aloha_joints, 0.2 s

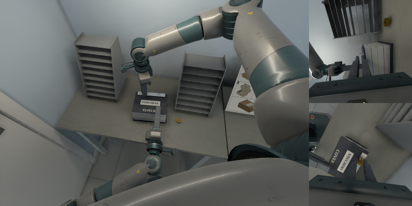R joints 90 27 -113 100 -94 68 165, 590 -119 119, 0 0 -100, 100 -4 0, 23. L joints 10 9 -78 104 -73 -56 -8, 464 -157 110, 92 -40 1, 1 -1 -100, 10. Torso joints 742. Base. Camera 122 -23 715, 53 -18 -83, -31 -95 0
[0.183, 0.164, -1.355, 1.823, -1.282, -0.971, -0.146, 0.08, 1.579, 0.473, -1.966, 1.739, -1.636, 1.178, 2.884, 0.18, 0.742, 0.000, 0.000, 0.000]

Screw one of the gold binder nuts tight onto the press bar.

[0.181, 0.164, -1.355, 1.821, -1.272, -0.972, -0.150, 0.09, 1.579, 0.476, -1.966, 1.737, -1.634, 1.179, 2.878, 0.27, 0.742, 0.000, 0.000, 0.000]
